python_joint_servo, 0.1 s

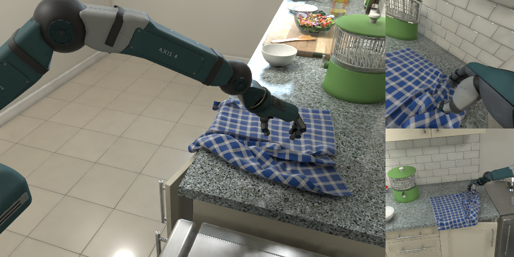R joints 57 44 75 17 27, 488 -601 1012, 32 0 -95, 21 -98 7, 48, tips 15 17 125, 21 79 125, 4 80 125. Torso joints 631. Camera -310 -640 1523, 79 27 -55, 33 -94 1
arm.servo_j([0.990, 0.763, 1.308, 0.295, 0.471])
arm.gripper.move(0.048)
arm.move_thumb(0.015, 0.017, 0.125)
arm.move_index(0.021, 0.079, 0.125)
arm.move_middle(0.004, 0.080, 0.125)
torso.move(0.631)

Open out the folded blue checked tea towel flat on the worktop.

arm.servo_j([1.010, 0.729, 1.335, 0.352, 0.327])
arm.gripper.move(0.045)
arm.move_thumb(0.015, 0.016, 0.125)
arm.move_index(0.021, 0.077, 0.125)
arm.move_middle(0.004, 0.078, 0.125)
